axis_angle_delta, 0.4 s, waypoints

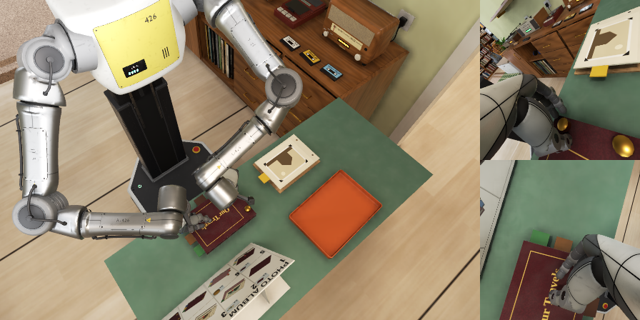R 514 -112 55, 24 67 -70, -23 -66 -71, 11, tips 15 31 134, 17 69 135, 7 47 80, -11 44 72. L 472 40 48, 0 0 -100, 72 -69 0, 36, tips 14 -25 134, 26 -76 135, 7 -77 135, -11 -43 71. Base. Camera 851 -246 1108, -38 32 -87, 63 78 1

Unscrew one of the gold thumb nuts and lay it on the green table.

right position: -0.1 -0.2 -0.6; rotation: -0.22 0.84 -0.50 0.6; gripper: 2.5; thumb: 0.0 0.0 0.0; index: -0.4 2.6 0.1; middle: 0.0 0.0 0.0; ring: 0.0 0.0 0.0
left position: 0.0 0.0 -0.1; rotation: 0.94 -0.09 0.31 0.1; gripper: 2.2; thumb: 0.2 -0.7 0.0; index: 0.0 0.9 0.0; middle: 0.0 0.7 0.0; ring: 0.0 0.0 -0.1
base: 0.0 0.0 0.0
